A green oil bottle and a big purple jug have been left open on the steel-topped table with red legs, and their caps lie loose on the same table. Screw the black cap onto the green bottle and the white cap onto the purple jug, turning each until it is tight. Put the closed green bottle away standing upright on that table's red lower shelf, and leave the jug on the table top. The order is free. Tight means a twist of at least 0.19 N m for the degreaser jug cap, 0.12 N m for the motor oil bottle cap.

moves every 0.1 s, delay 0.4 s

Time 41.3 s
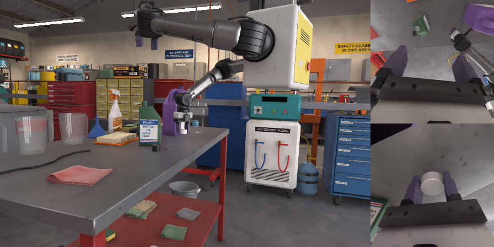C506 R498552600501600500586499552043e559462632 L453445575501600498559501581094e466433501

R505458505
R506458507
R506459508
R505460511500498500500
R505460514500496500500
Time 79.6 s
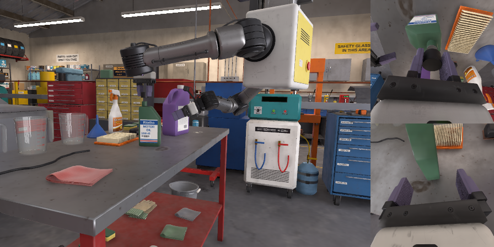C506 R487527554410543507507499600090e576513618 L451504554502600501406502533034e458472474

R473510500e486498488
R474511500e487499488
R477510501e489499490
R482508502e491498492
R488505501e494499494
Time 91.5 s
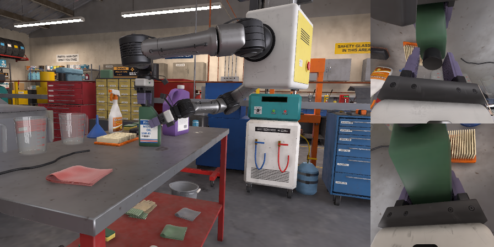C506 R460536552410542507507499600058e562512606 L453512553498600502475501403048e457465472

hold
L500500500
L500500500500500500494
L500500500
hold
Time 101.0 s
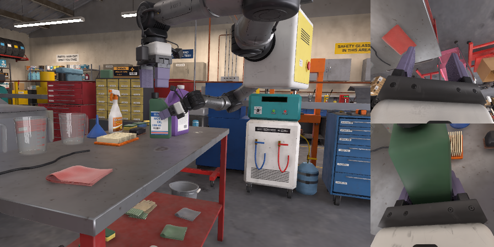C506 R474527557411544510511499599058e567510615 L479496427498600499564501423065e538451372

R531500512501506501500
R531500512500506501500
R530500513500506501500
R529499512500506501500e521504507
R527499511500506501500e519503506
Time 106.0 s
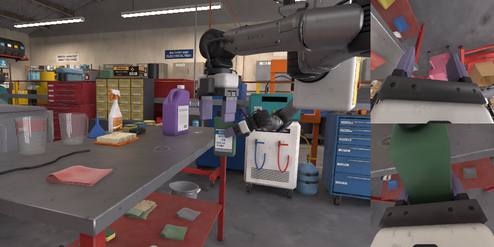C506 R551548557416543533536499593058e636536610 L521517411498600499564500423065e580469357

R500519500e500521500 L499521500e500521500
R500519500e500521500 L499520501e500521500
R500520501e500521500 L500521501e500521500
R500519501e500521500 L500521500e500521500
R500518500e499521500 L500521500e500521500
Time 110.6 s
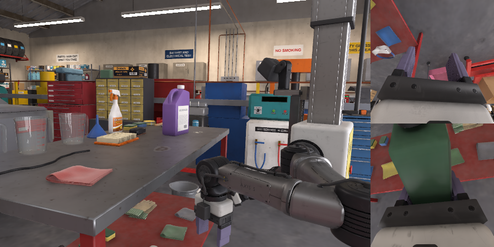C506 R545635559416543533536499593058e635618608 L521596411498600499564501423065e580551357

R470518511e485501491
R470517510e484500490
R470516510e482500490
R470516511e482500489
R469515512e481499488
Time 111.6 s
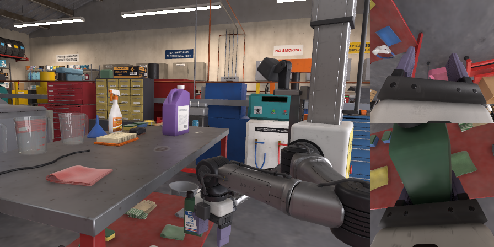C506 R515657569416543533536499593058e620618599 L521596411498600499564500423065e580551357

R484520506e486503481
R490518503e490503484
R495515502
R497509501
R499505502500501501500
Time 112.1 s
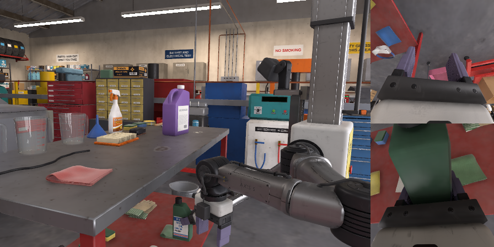C506 R501668574416542533536499593058e610619590 L521596411498600499564500423065e580551357

R499500501
hold
hold
hold
hold
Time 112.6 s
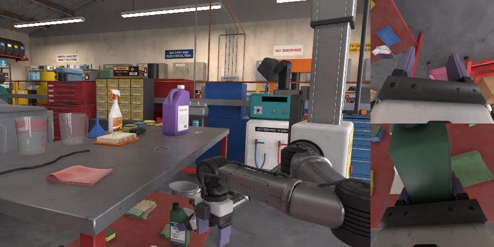C506 R498676575416542534537499593058e607620583 L521596411498600499564500423065e580551357

R498497502
R497497502
hold
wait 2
R499500500
R499502500
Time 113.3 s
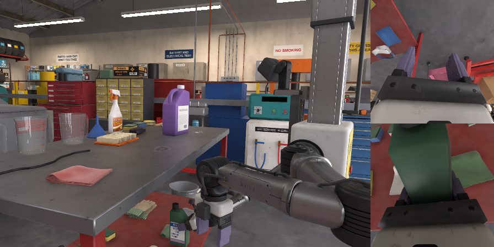C506 R498676575416542534537499593058e606620583 L521596411498600499564501423065e580551357

R499504500
R499506500
R499507500
R500507500
R500506501
R500504501
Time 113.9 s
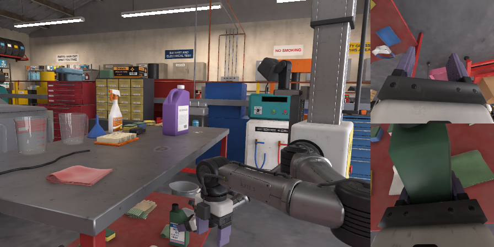C506 R497677575416542534537499593058e606620582 L521596411498600499564501423065e580551357

R499502501
R499502501
R500504501
hold
hold
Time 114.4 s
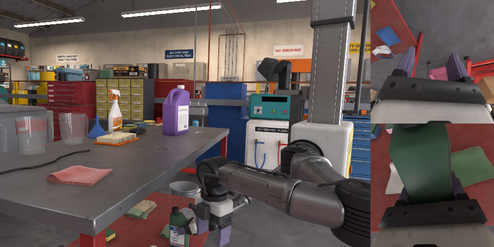C506 R497681575416542534537499593058e605622579 L521596411498600499564501423065e580551357

R501503500
R501503500500500499536
hold
hold
hold
hold
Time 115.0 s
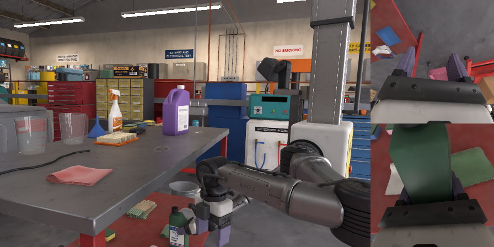C506 R497681575416542534537499593058e605622578 L521596411498600499564501423065e580551357

hold
hold
hold
hold
R503499499
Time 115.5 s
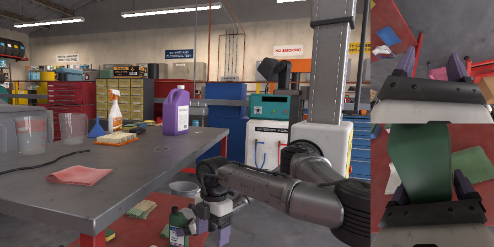C506 R497682575416542534537499593085e605622578 L521596411498600499564501423065e580551357

R507497497
R514493495
R521490493e519503521
R528487490e523503524
R530485487e525504521
R531485485e526504518
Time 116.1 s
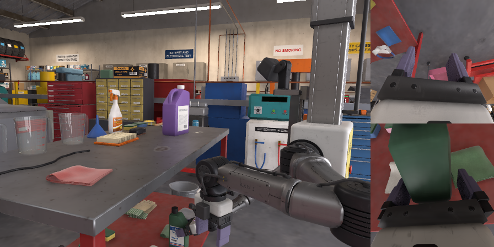C506 R498681575416542534537499593094e607622579 L521596411498600499564501423065e580551357

R531485485e525504516
R532485487e524503515
R532484489e524502514
R531485489e522502511
R530486488e521502509
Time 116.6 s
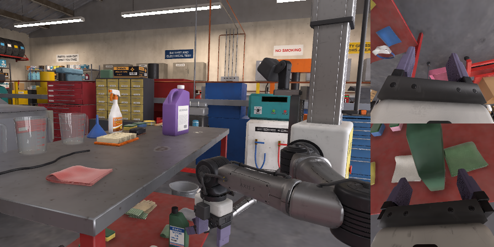C506 R513674569416543534537499593094e618624590 L521596412498600499564501423065e580551357

R527487488e518502507 L500500500
R523488490e515502506
R516493494e511501504
R510496497
R504498499
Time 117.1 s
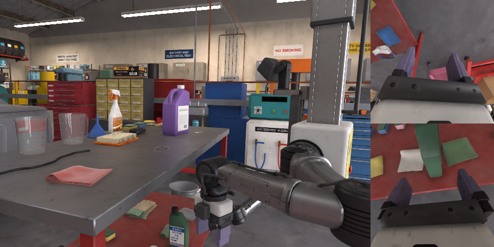C506 R530666563416543534537499593094e630625597 L521596412498600499564501423065e580551357

R501499499
hold
hold
hold
hold
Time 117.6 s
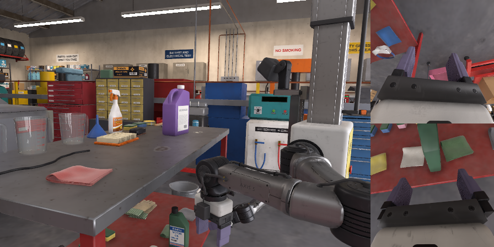C506 R538663560416543534537499593094e636626599 L521596412498600499564501423065e580551357

hold
R501501500
hold
hold
hold
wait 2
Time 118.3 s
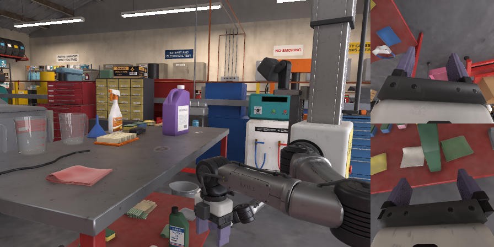C506 R538663560416542534537499593094e636626599 L521596411498600499564501423065e580551357

hold
hold
hold
hold
hold
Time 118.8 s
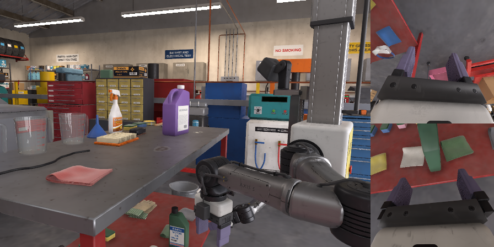C506 R538663560416542534537499593094e636626599 L521596411498600499564501423065e580551357

hold
hold
hold
hold
hold
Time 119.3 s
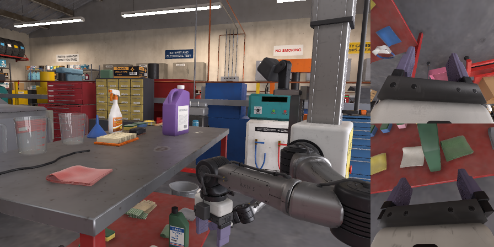C506 R538663560416542534537499593094e636626599 L521596411498600499564501423065e580551357

done
